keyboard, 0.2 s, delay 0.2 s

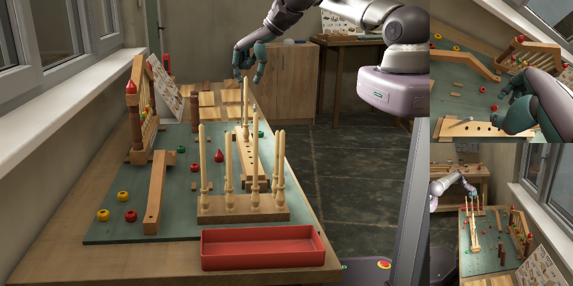R 81 193 990, -4 100 1, -95 -4 32, 15, tips 15 26 124, 15 68 125, 6 44 74, -10 40 66, -21 39 60. Base. Camera 510, -1 35 94, 100 3 0

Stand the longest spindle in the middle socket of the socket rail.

> s47 q5 z2
